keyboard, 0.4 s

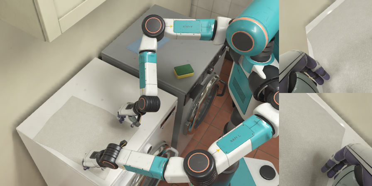R -65 1171 816, 0 100 1, -87 -1 48, 42, tips 15 19 122, 22 76 122, 4 76 122, -13 76 120, -28 78 107. L -184 1171 601, 1 100 0, 88 0 -48, 42, tips 15 -19 122, 21 -76 123, 4 -76 123, -12 -77 120, -27 -78 107. Camera 1207, 0 76 65, 100 0 0

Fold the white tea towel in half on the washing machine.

R> a2 f15 s1 L> a2 f14 s1
